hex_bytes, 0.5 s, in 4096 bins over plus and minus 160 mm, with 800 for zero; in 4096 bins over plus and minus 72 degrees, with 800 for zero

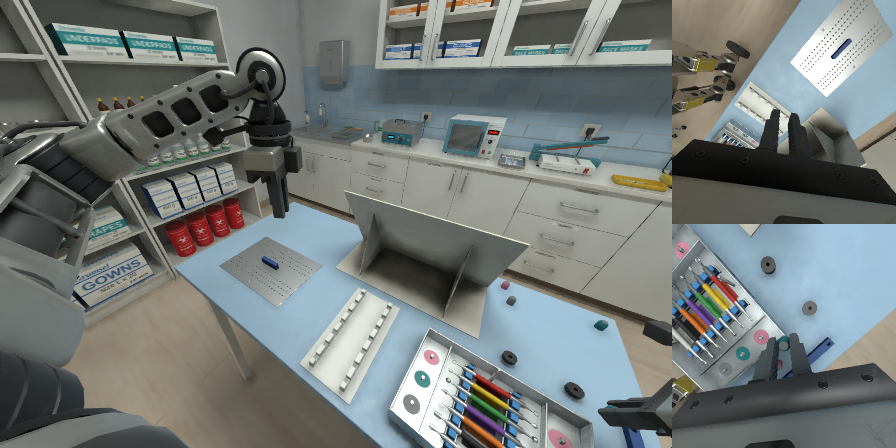R 438 438 129, -10 95 28, 93 -1 38, 17. L -104 209 370, 0 100 0, 13 0 99, 14. Base. Camera 530, 0 55 83, 100 0 0

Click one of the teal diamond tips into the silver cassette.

72A3CB8398CB80156FE7F800800800800800800E04800800800
